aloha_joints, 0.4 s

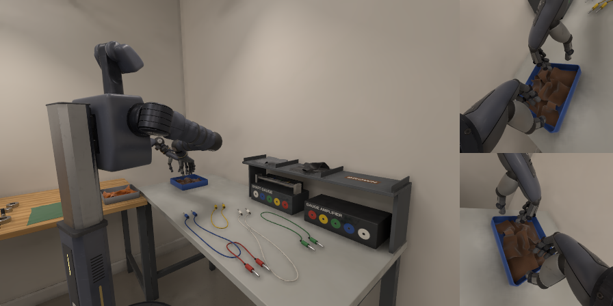R joints 71 2 -94 84 37 -70 72, 530 135 100, 0 0 -100, 94 33 0, 42, tips 15 19 124, 21 75 125, 4 75 125, -13 76 122, -28 78 109. L joints 42 51 -45 88 82 -61 -34, 565 266 99, 0 0 -100, -59 81 0, 32, tips 15 -23 124, 21 -70 125, 4 -70 126, -13 -71 121, -28 -73 109. Torso joints 779. Base. Camera -415 -867 432, 81 56 -15, 56 -82 -2
[0.737, 0.890, -0.783, 1.536, 1.430, -1.073, -0.595, 0.33, 0.015, -0.023, 0.124, 0.021, -0.070, 0.125, 0.004, -0.070, 0.126, -0.013, -0.071, 0.121, -0.028, -0.073, 0.109, 1.247, 0.039, -1.633, 1.469, 0.645, -1.219, 1.263, 0.43, 0.015, 0.019, 0.124, 0.021, 0.075, 0.125, 0.004, 0.075, 0.125, -0.013, 0.076, 0.122, -0.028, 0.078, 0.109, 0.779, 0.000, 0.000, 0.000]

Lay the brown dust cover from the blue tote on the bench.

[0.733, 0.864, -0.791, 1.501, 1.418, -1.057, -0.617, 0.34, 0.015, -0.023, 0.124, 0.021, -0.070, 0.125, 0.004, -0.071, 0.126, -0.013, -0.071, 0.121, -0.028, -0.073, 0.109, 1.226, 0.014, -1.642, 1.429, 0.623, -1.199, 1.266, 0.43, 0.015, 0.019, 0.124, 0.021, 0.076, 0.125, 0.004, 0.075, 0.125, -0.013, 0.076, 0.122, -0.028, 0.078, 0.109, 0.779, 0.000, 0.000, 0.000]
